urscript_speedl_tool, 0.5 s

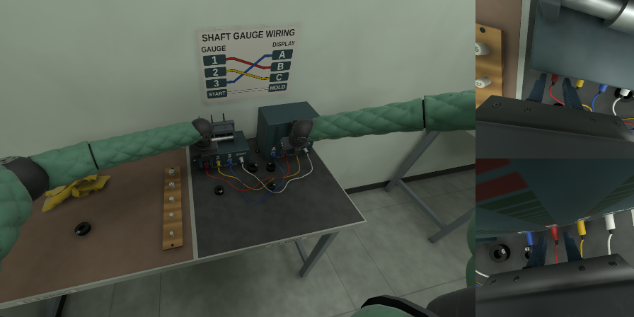R 231 668 722, -10 90 41, 98 1 22, 33. L -141 669 645, -3 99 14, 98 0 22, 33. Base. Camera 739, 0 70 71, 100 0 0

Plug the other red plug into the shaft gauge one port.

speedl(in_tool([-0.034, 0.025, -0.130, -0.01, 0.00, 0.01]), a=5) # right
rq_move(127) # right
speedl(in_tool([-0.062, -0.027, -0.132, 0.00, 0.01, -0.01]), a=5) # left
rq_move(126) # left
set_base([0.000, 0.000, 0.000])
